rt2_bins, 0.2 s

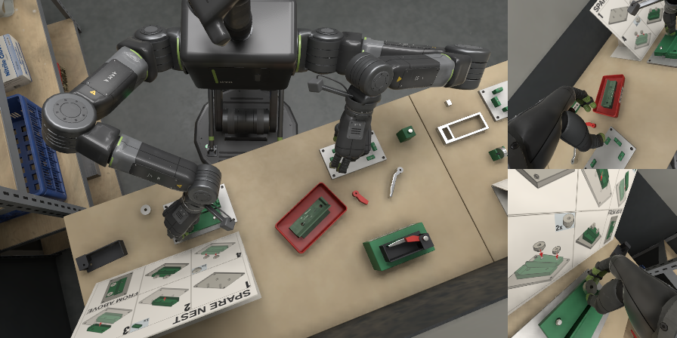R 508 -135 49, 0 0 -100, 67 -75 0, 18, tips 10 33 123, 25 66 125, 8 67 124, -10 42 56, -22 42 51. L 330 247 192, 0 0 -100, -100 8 0, 52, tips 15 -13 124, 23 -80 125, 6 -81 125, -10 -41 66, -21 -39 59. Base. Camera 574 45 1009, -23 0 -97, -1 100 0

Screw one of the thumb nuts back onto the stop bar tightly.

0 128 129 128 128 128 128 246 130 129 128 128 129 129 128 128 128 128 128 128 128 128 128 128 128 128 128 128 128 118 128 128 128 128 128 128 128 128 128 128 128 128 128 128 128 128 128 128
